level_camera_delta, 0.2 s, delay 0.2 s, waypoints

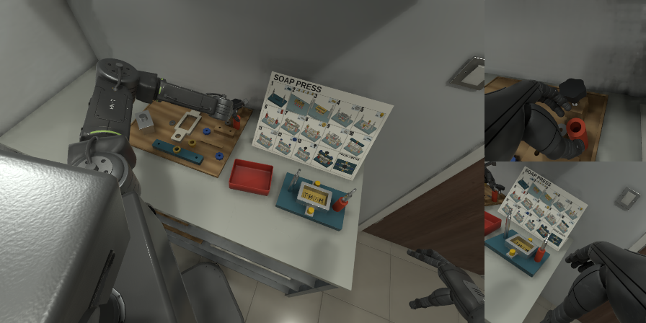R 375 502 53, -21 96 19, 31 -12 94, 81, tips 13 -10 103, 18 89 104, 3 90 105, -11 90 102, -24 88 86. L -3 661 663, 42 89 18, 39 0 -92, 42, tips 13 -12 104, 20 -66 105, 5 -66 105, -8 -34 55, -18 -33 50. Base. Camera 753, 3 83 55, 100 -4 0

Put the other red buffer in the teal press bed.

R500500500500500500500t500500500 L502500499500501501501t499500500i500500500m500500500l500500500 B500500500
